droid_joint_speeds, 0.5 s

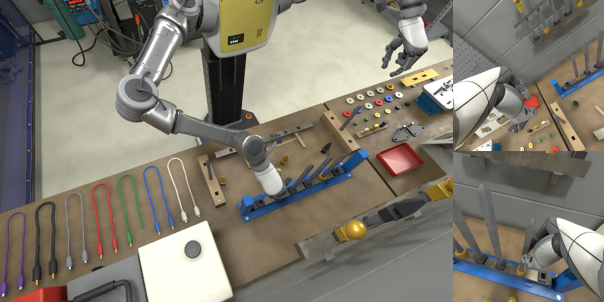R joints 77 56 -98 106 33 -38 114, 712 -111 964, 3 42 -91, 100 -9 0, 0, tips 17 39 134, 18 61 135, 7 48 68, -11 47 60. L joints 109 99 -97 139 75 -63 68, 539 331 1202, 0 0 -100, -100 0 0, 12, tips 15 -31 134, 17 -70 135, 7 -47 80, -11 -43 72. Torso joints 764. Base. Camera 879 -390 1727, -44 18 -88, 38 92 0

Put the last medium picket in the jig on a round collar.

[-0.01, -0.01, 0.00, -0.02, 0.00, 0.01, 0.00, 1.00, 0.000, 0.000, 0.000, 0.000, 0.000, 0.000, 0.000, 0.000, 0.000, 0.000, 0.000, 0.000, 0.00, 0.00, 0.00, -0.01, 0.00, 0.00, 0.00, 0.89, 0.000, 0.000, 0.000, 0.000, 0.000, 0.000, 0.000, 0.000, 0.000, 0.000, 0.000, 0.000, 0.000, 0.000, 0.000, 0.000]
